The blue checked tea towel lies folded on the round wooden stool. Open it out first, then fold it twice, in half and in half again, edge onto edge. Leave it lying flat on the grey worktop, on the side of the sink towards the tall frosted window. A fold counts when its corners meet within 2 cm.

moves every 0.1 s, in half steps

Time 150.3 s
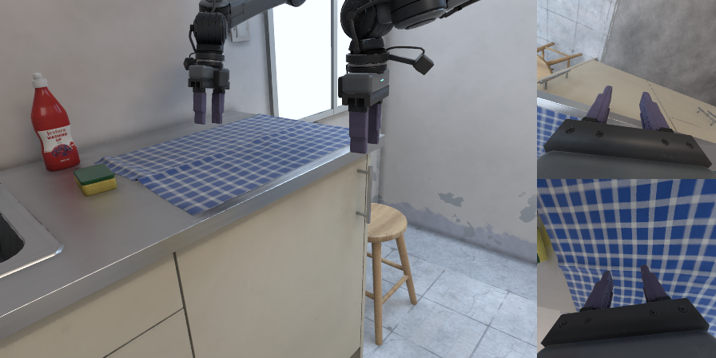C522 R460556479488598483555521581050e518477553 L541556414500600500444500417050e617480429

hold
hold
hold
hold
R494504520501502499500 L491504517500502500500
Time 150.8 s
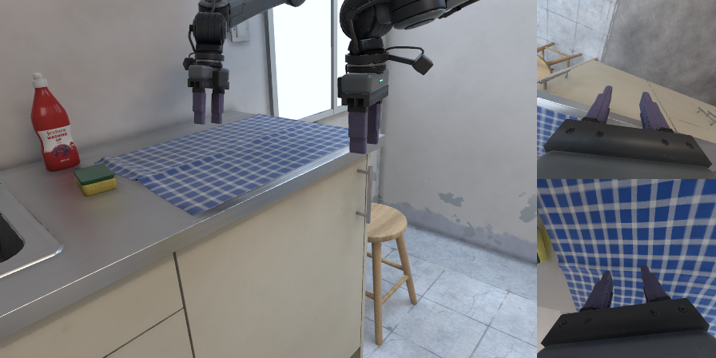C522 R460556479488598483555521581050e518477553 L541556413501600500445500417050e617480429

R487508541504504496500 L480508537500504500500
R479512565506508494500 L467510555500508500500
R474512576507510493500 L460512567500510500500
R474516585510510493500 L455514577500510500500
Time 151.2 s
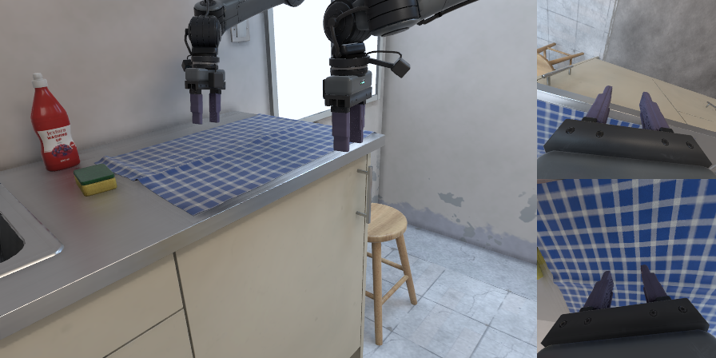C522 R456559491491599488560515578050e517477557 L535558425501600500440500420050e614481426

R471516587510510493500 L455516577500510500500
R472516589509510492500 L455516577501510501500
R471514587507510493500 L455514577501510501500
R474514582507510493500 L457514573500510503500
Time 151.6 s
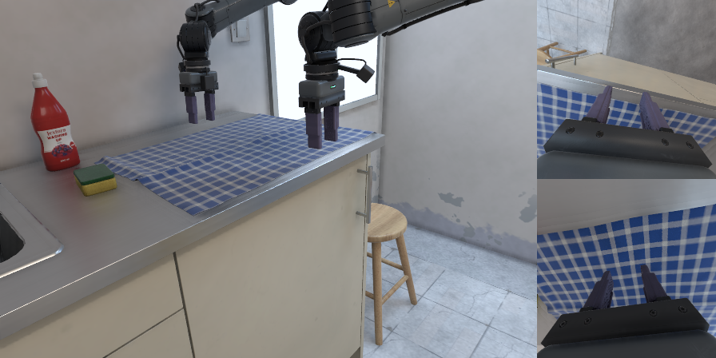C522 R450562511496600495567507574050e513475562 L525562442501600500434500425050e604484423

R478512575509508494500 L461512566500508503500
R482510556507506496500 L473510549500506500500
R487506538504504496500 L481506535501504499500
R494504520 L490502518
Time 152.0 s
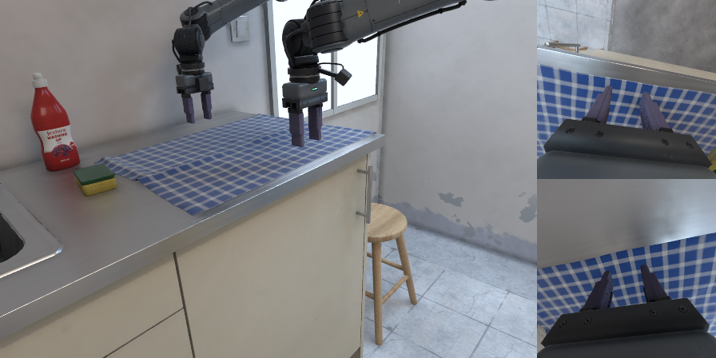C522 R446564524500600499570500571050e510472565 L518564454500600500430500428050e595486423

hold
hold
hold
hold
hold
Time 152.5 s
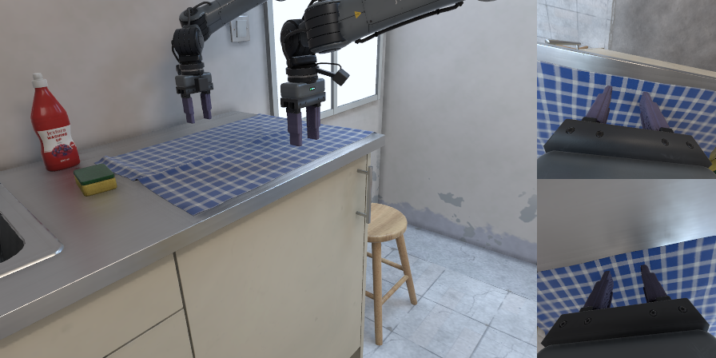C522 R446564525500600500570500571050e510472565 L518564454500600500430500428050e595486423

R499518504500502500500 L501520499499502501500
R497538508 L503540497
R498542507 L503544494500502500500
R499534504501500501500 L501536499
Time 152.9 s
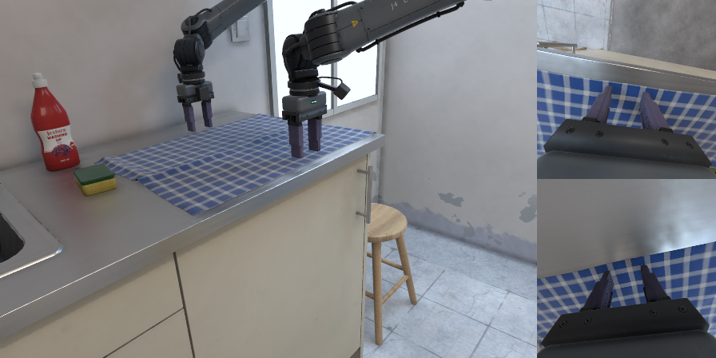C522 R445572526500600500571500570050e508471563 L518572454500600500429500429050e592485418

R500518503 L500520500
hold
hold
hold
hold
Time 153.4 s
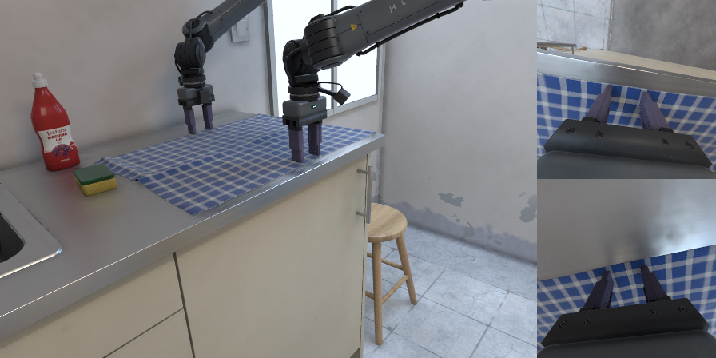C522 R445573526500600500571500570050e508471562 L518574454500600500429500429050e590485417

R500504500 L500502500
R500508500 L500504500
R500508500 L500506500
R500508500 L500508500
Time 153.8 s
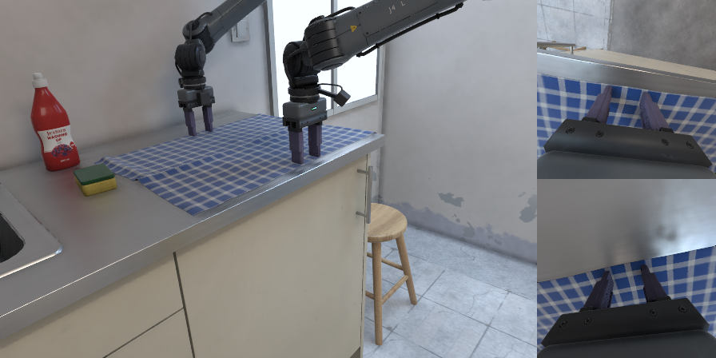C522 R445575526500600500571500570050e507471561 L518575454500600500429500429050e590485417

R500510500 L500508500
R501512501 L500508500
hold
R504510501
R504508501
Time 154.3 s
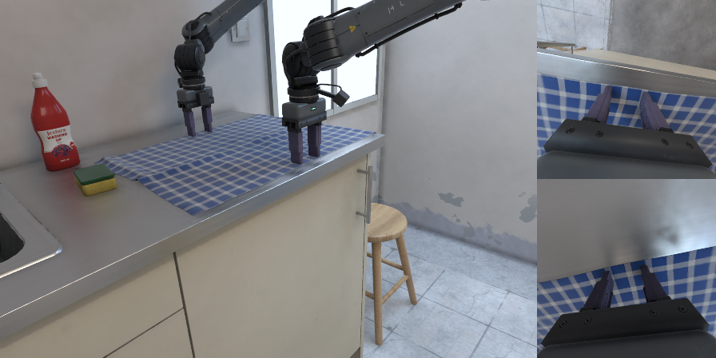C522 R445575526500600500571500570050e507470560 L518575454500600500429500429050e590485417

hold
R504506501 L503506500
hold
hold
R504508501
hold
L503508500
hold
hold
L503506500
R504510501
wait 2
R504510501500500500490 L503506500500500500490
R504510501500500500490 L503506500500500500490
R504510501499500499490 L503506500500500500490
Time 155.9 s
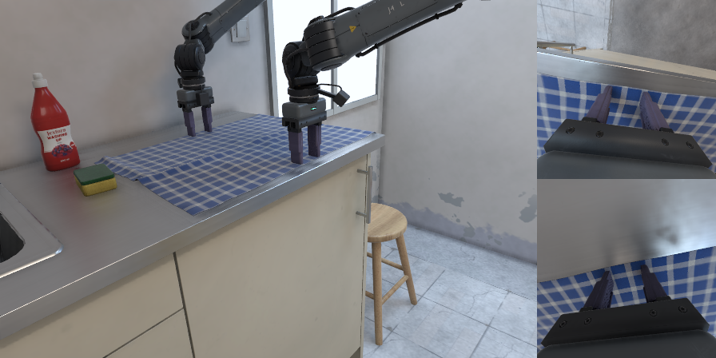C522 R445575526499600501571500571050e507470561 L518575454500600500429500429050e590485417

hold
L503506500500500500490
R506510503500502500490 L504506499500500500490
R506510503500502500490 L504506499500500500490
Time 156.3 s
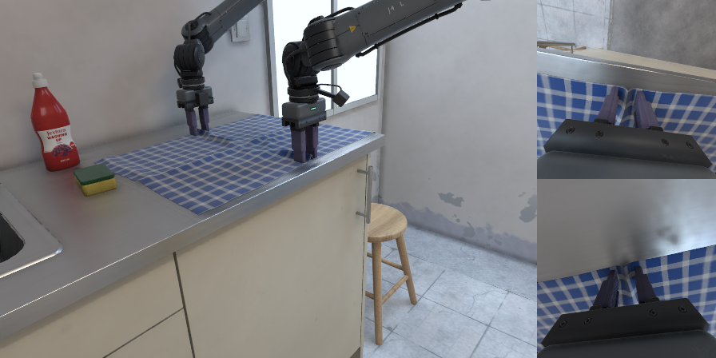C522 R444575526500600500571500570030e507470560 L518575454500600500429500429030e590485417

R507510502500500500490 L504506499500500500490
R507510502500500500490 L504506499500500500490
R507510502501500499490 L504506499500500500490
R507510502500500497490 L504506499500500500490
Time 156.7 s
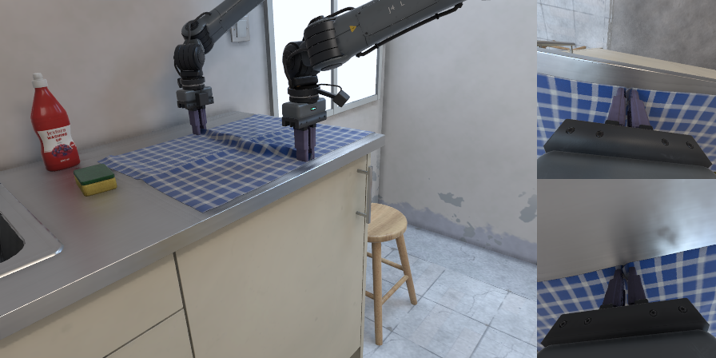C522 R444575526500600501571500570011e507470560 L518575454499600500429500429011e590485417

R507510502499500499494 L504506499500500500495
R507510502500500500494 L504506499500500500495
hold
hold
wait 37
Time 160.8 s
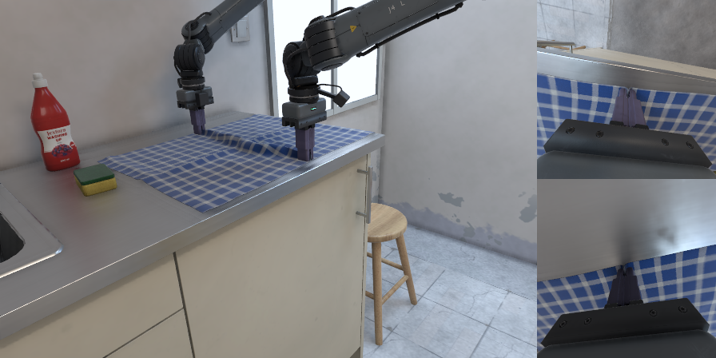C522 R445575526499600501571500570003e507470560 L518575454499600500429500430003e590485417

R507490502 L504486499
R507468502 L504464499
R499448501 L500448500
R494438497 L494440497
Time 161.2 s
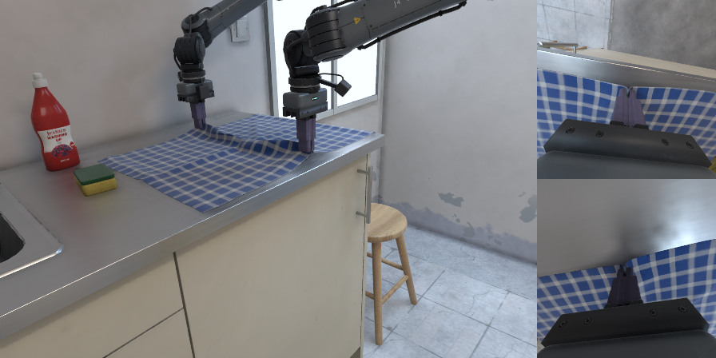C522 R445568526500600501571500570003e509472564 L518567454499600501429500430003e594485419

R490436490497500503500 L492438486494500503500
R488436479491500506500 L489436477491498506500
R478430466489500508500 L479430464489498508500
R471424459487500513500 L472424457487500513500
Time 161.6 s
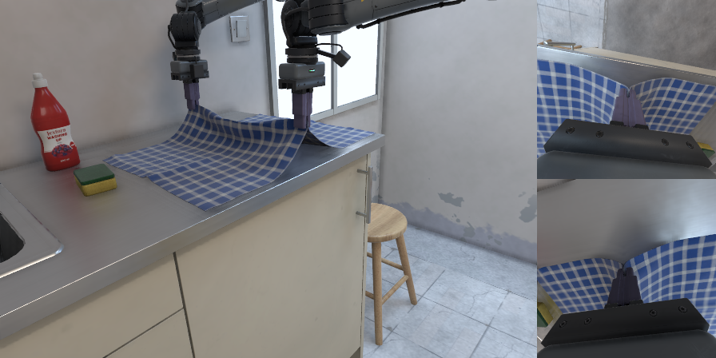C522 R442553522495600495571507570003e510472567 L515553449495600495430493429003e598485425

R467422452486500514500 L469422452484500515500
R468424453484500513500 L471422450483500514500
R465422453483500514500e497500486 L470422449484500513500
R467422454484498515500e497500483 L469422452486498514500
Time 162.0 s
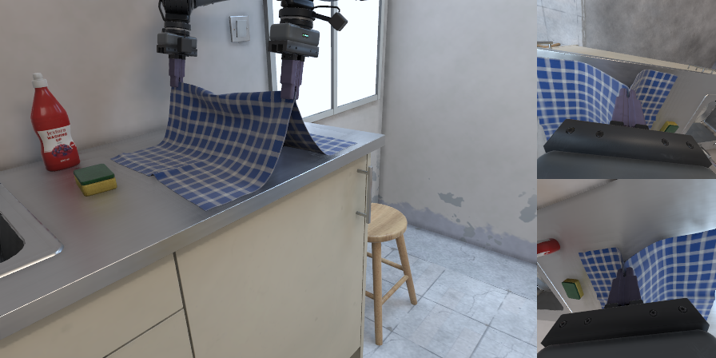C522 R435535511484597483569523568003e510472565 L508535438484597484431477431003e600485425

R471426456487498513500 L472426454486498514500
R471432459487500513500 L475432457486500511500
R476448470490500510500 L479448467489500508500
R486468480494500506500 L486466480493500507500
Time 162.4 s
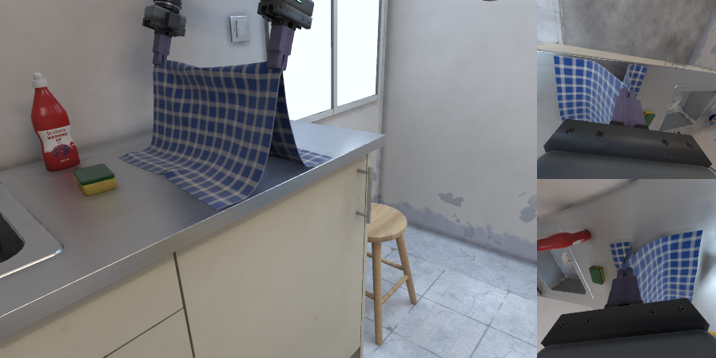C522 R429521503476594475566535566003e508471562 L503520429476594474434465433003e598486425

R493482487496500504500 L493482487
hold
hold
hold
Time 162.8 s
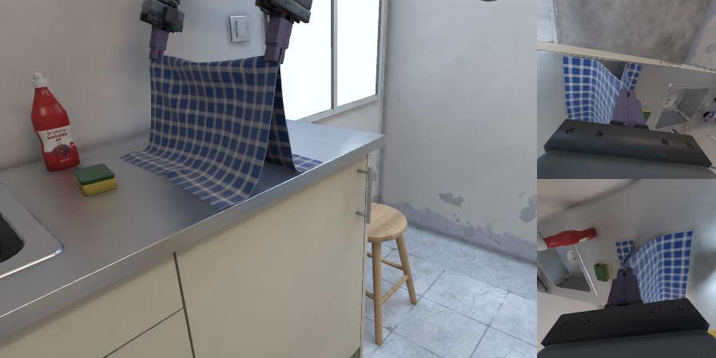C522 R428518501474593473566538565003e508471562 L502518428474593473435463434003e598486424

hold
hold
hold
R499500501
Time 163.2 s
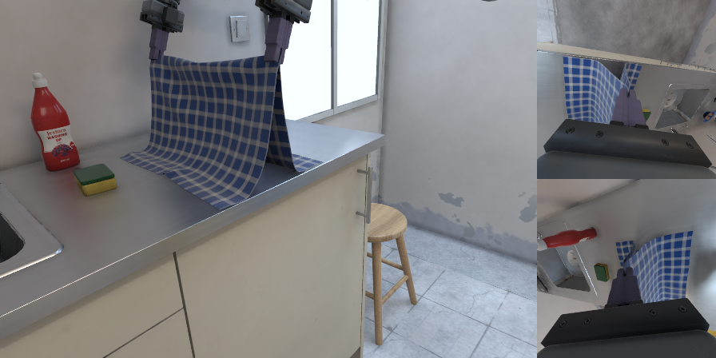C522 R428518501474593473566538565003e508471562 L502518428474593473435463434003e598485424

hold
hold
hold
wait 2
B497498500
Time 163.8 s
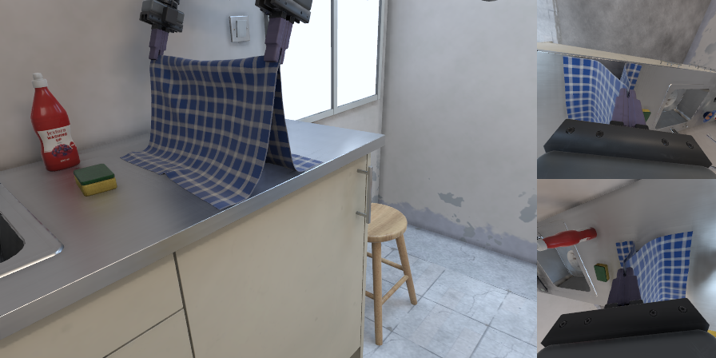C522 R428518501474593473566538565003e508471562 L502518428474593473435463434003e598485424

B491494500
R501502501 B484489500
B478484500
B472480500
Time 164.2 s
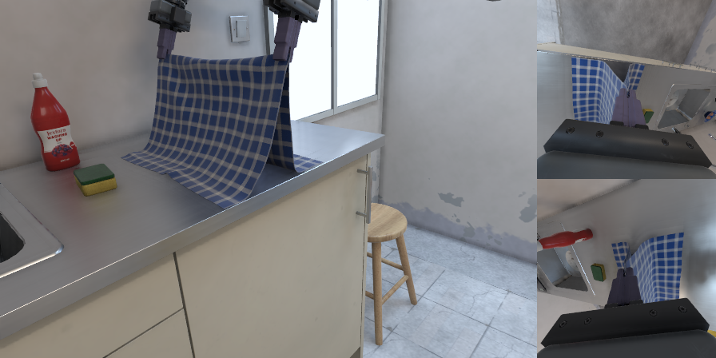C522 R433519507474593473566538565003e513471567 L508518433474593473435463434003e603486430

B466476500
B461472500
B456469500
B452467500
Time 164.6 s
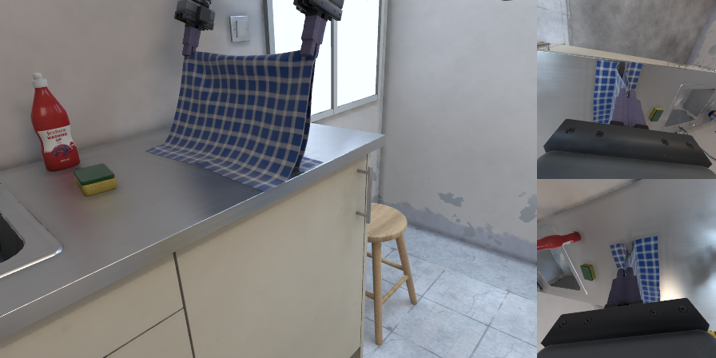C522 R447519522474593473566538565003e528471582 L522518448474593473435463434003e618486445

B449465499
B447463499
B445461500
B444460500
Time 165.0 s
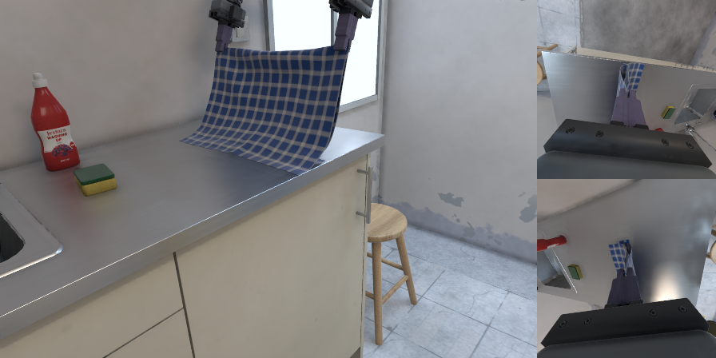C522 R468519542474593473566538565003e548471603 L542518469474593473435463434003e638486465

B443460500
B444461500
B445462500
B447463500
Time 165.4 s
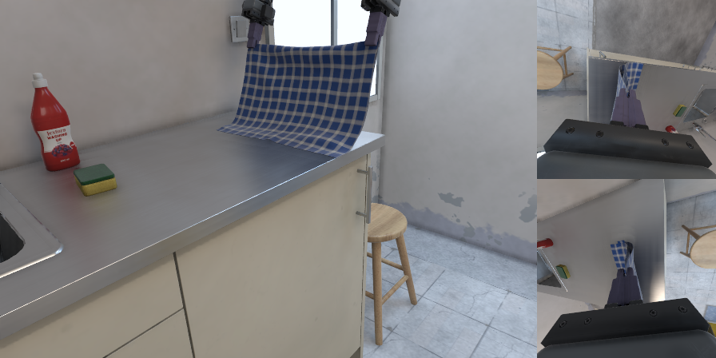C522 R489519564474593473566537565003e569471625 L564518491474593473435463434003e659486487

B449464500
B452467500
B457470500
B462473500
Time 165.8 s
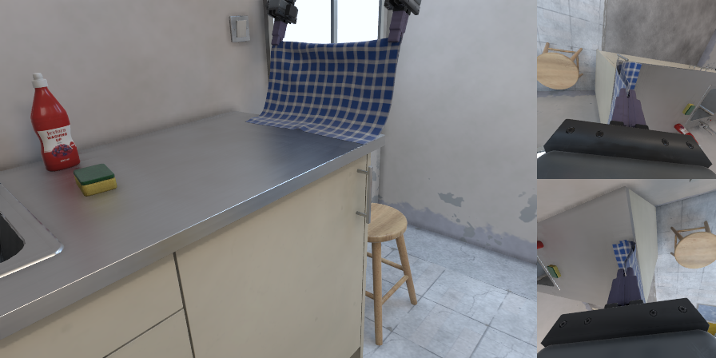C522 R508519583474593473566537565003e588471643 L583518509474593473435463434003e678485505

B466476500
B471480499
L499500499 B478484500
B484489500
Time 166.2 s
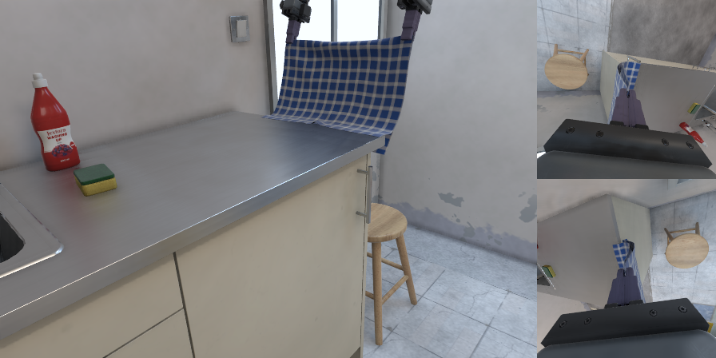C522 R519519595474593473566537565003e599471655 L594518521474593473435463434003e689485517

B490493500
hold
hold
hold
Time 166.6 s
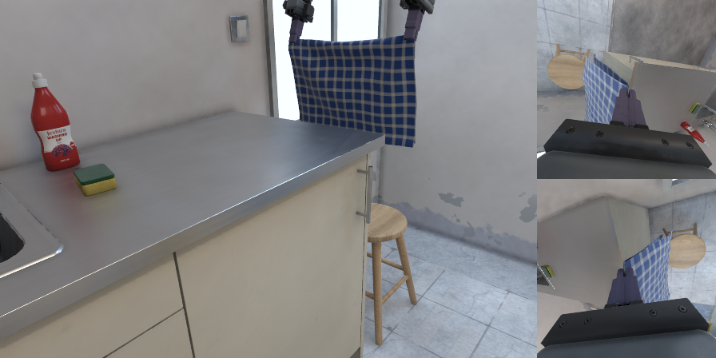C522 R521519597474593473566538565003e601471657 L595518523474593473435463434003e691485519

hold
hold
hold
hold
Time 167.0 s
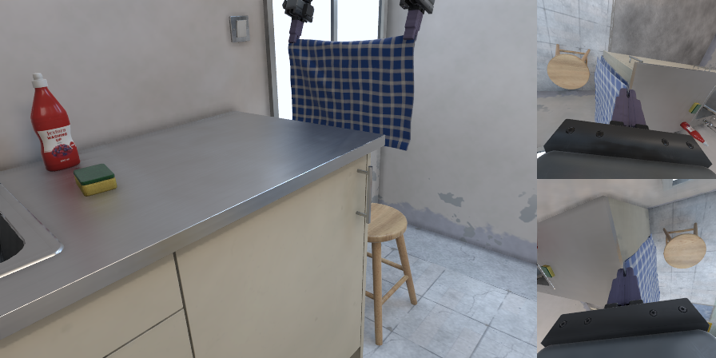C522 R521519597474593473566538565003e601471657 L595518523474593473435463434003e691486519

hold
hold
hold
hold
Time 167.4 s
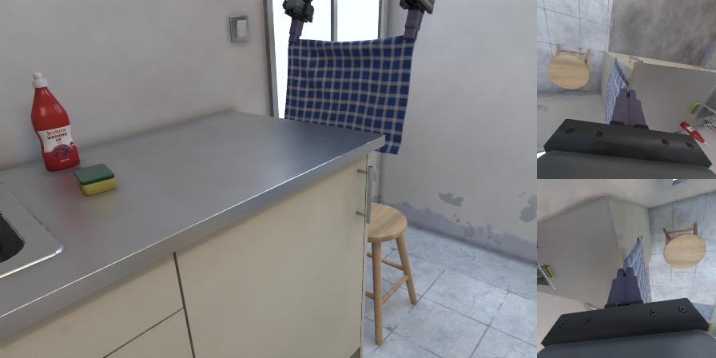C522 R521519597474593473566538565003e601471657 L595518523474593473435463434003e691486519

hold
hold
hold
hold
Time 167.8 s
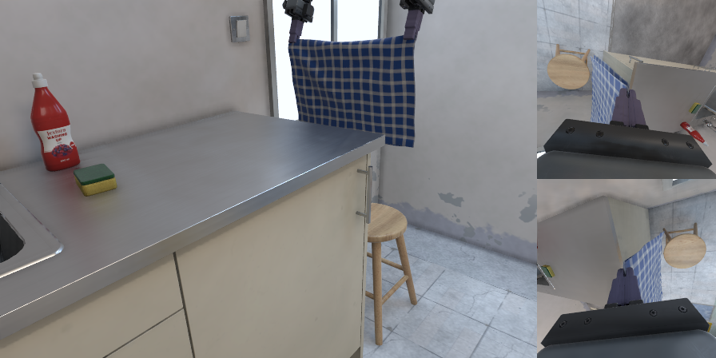C522 R521519597474593473566538565003e601471657 L595518523474593473435463434003e691486519

hold
hold
hold
hold
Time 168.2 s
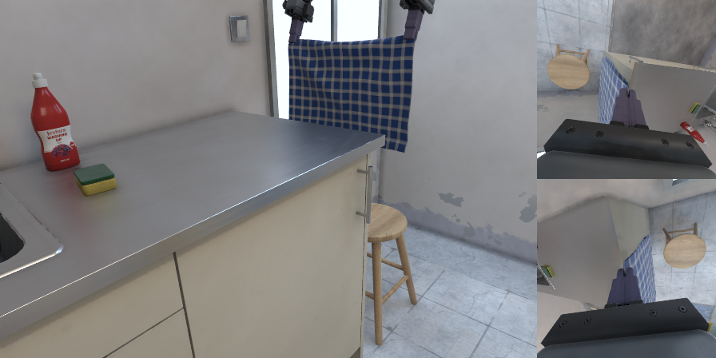C522 R521519597474593473566538565003e601471657 L595518523474593473435463434003e691486519

hold
R514512514503500497500 L514512514503500497500
R531528531506500494500 L531528531506500494500
R547544549509500492500 L547542549509500492500
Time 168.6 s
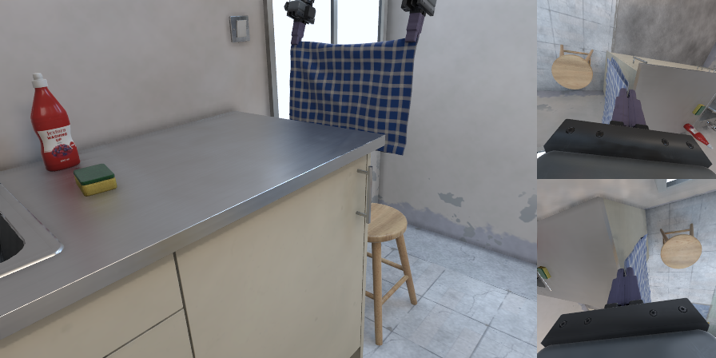C522 R524522600476594475566535566003e603472658 L599521526476594475434466433003e693485519

R556550557511500489500 L556552557511500489500
R561554563513500487500 L561556563511500489500
R561556563511500489500 L563556564511500489500
R563558562511500489500 L564556563513500487500
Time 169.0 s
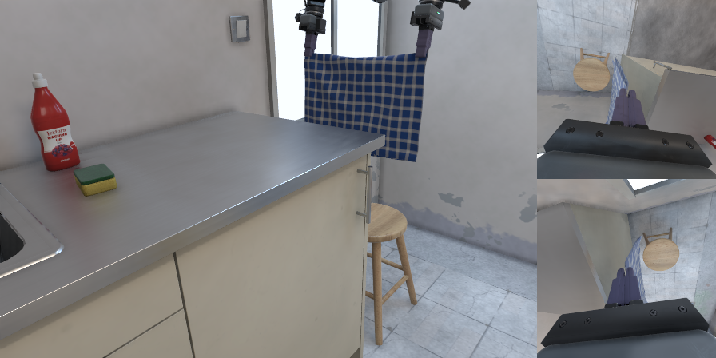C522 R537533613484597483569523569003e611477665 L612533539484597483432476431003e699483515

R564556563513500487500e538516525 L564558566513500487500
R563556564513500487500e536514523 L563556564513500487500
R561554563513500487500e536512529 L561554563514500489500
R559552563513500487500 L560554564514500489500
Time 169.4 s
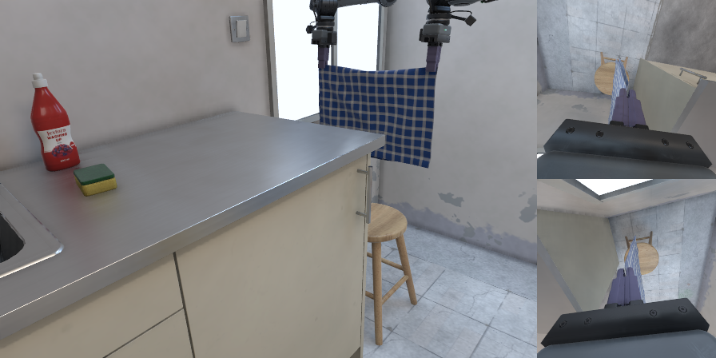C522 R551546627493599493570510570003e619480672 L626546554493600493430490429003e701481510

R554550556511500489500 L556550557511500489500
R543538544509500492500 L543538544509500492500
R531526529506500494500 L529526530506500494500
R513512513 L514512514
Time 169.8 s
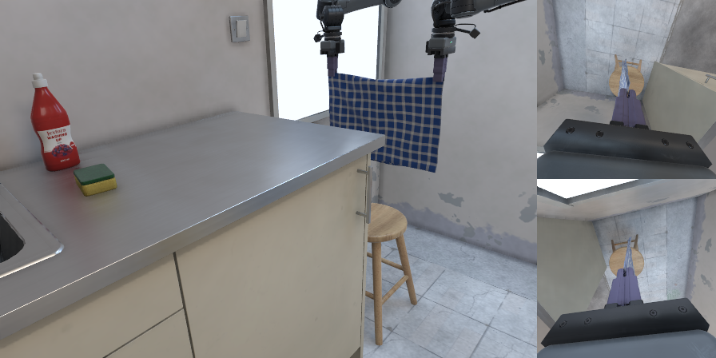C522 R561554637499600500571501571003e625481677 L636554564499600499430499428003e698481507

R503502503 L504504504501500499500
R500500500
hold
hold
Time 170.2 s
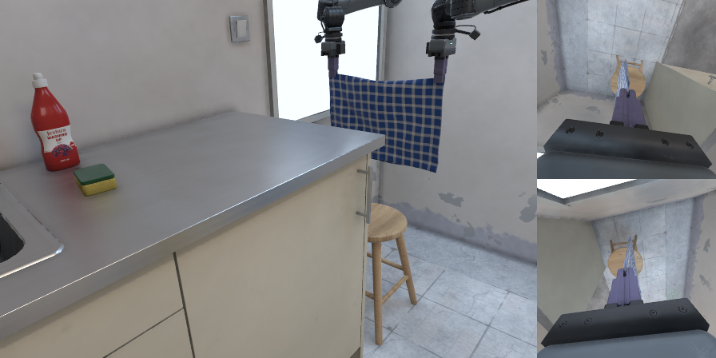C522 R562555638500600500571500571003e625481678 L636555565500600500430500428003e698481507

hold
hold
L499498499
hold
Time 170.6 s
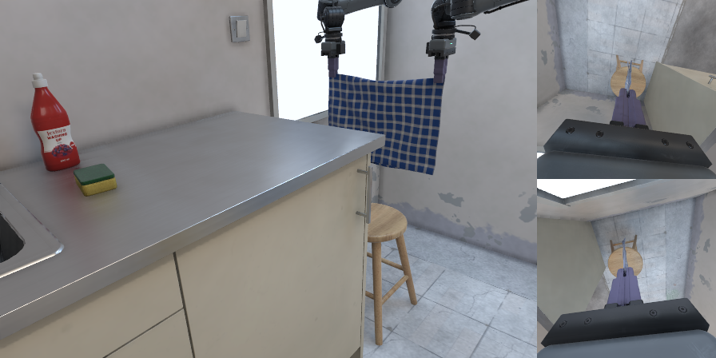C522 R562555638500600500571500571003e625481678 L636555565500600500430500428003e698481508

hold
hold
hold
Re503502492
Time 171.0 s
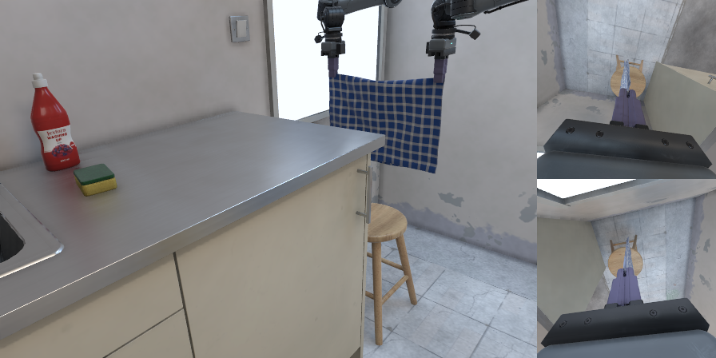C522 R562555638500600500571500571003e625481678 L636555565500600500430500428003e699481508

Re516512476
Re530520459
R501500499e535520452
Re536518454
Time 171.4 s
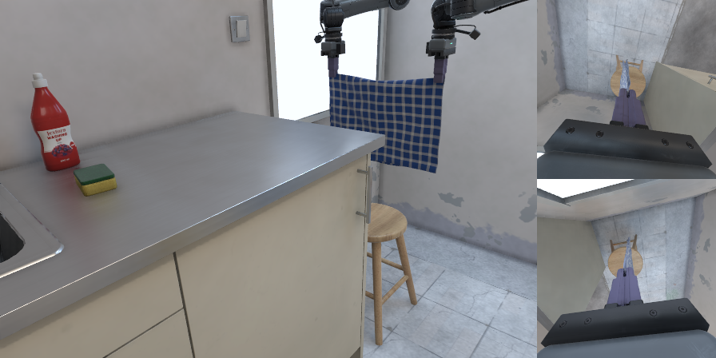C522 R562555638500600500571500571003e631484670 L636555564500600500430500428003e699481508

Re536514459
Re534512466
Re531508472
Re524506482
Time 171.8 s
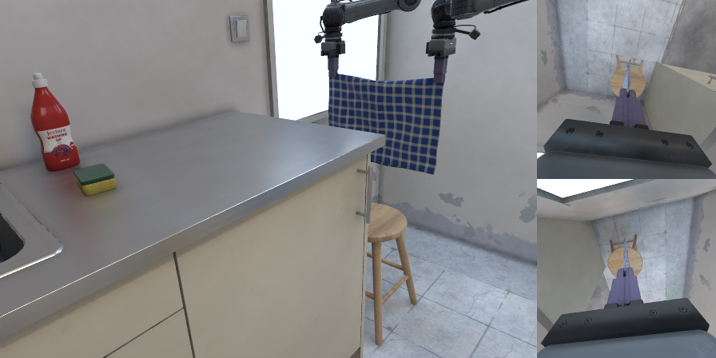C522 R562555638500600500571500571003e638487662 L636555564500600500430500428003e699481508

hold
hold
R499500501
hold
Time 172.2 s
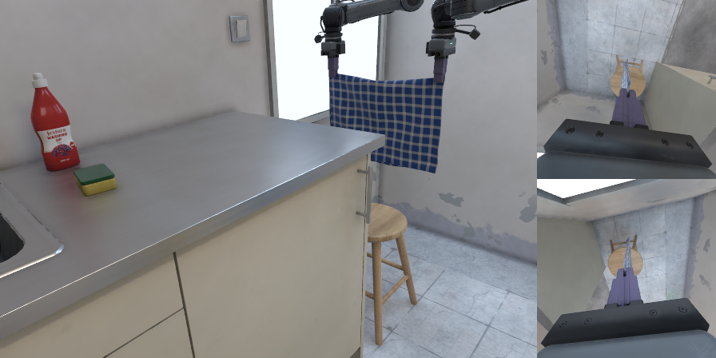C522 R562555638500600500571500571003e639487661 L636555565500600500430500428003e699481508

B501501500
B504502500
B508505500
B513509500
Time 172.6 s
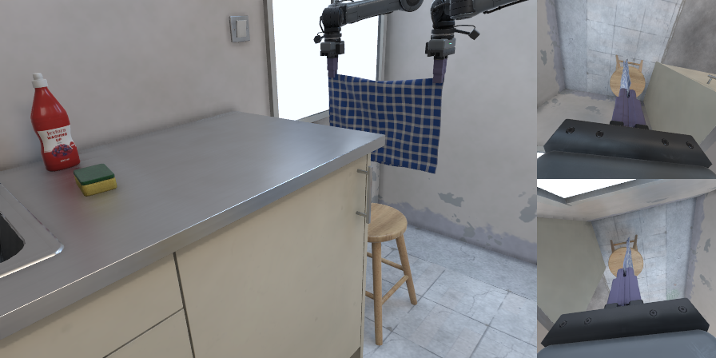C522 R560555637500600500571500571003e638487660 L635555563500600500430500429003e697481506

B518513500
B524516500
B528519500
B532522500
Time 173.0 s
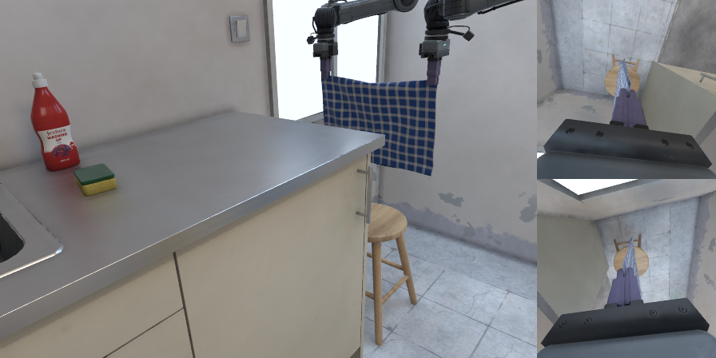C522 R552555628500600500571500571003e629487652 L626555555500600500430500429003e688481498

B537525500
B541527500
B544529500
B547532500
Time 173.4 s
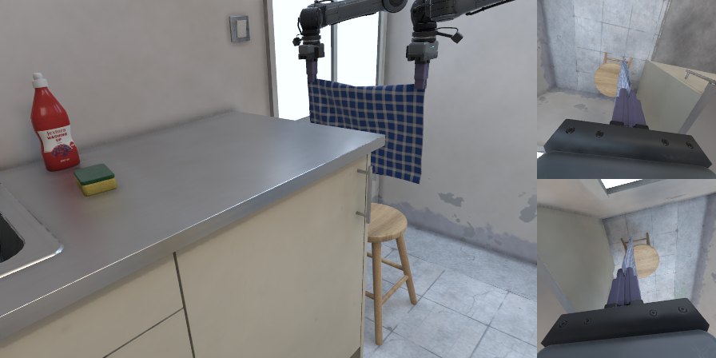C522 R536555613500600500571500571003e614487637 L610555540500600500430500428003e673481483

B550534500
B552535500
B555537500
B557538500
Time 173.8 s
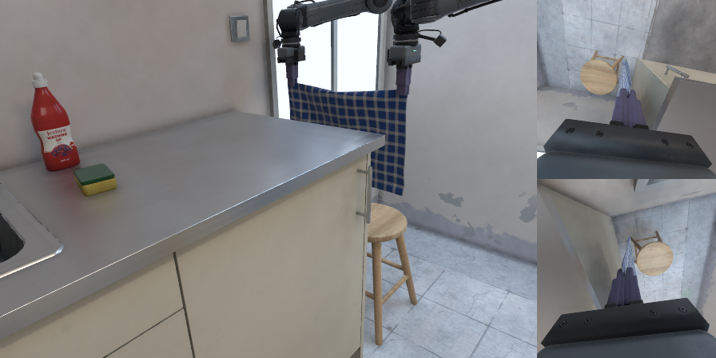C522 R516555593500600500571500571003e594487617 L591555520500600500430500428003e653481463

B558539500
B559540500
B559540500
B559540500
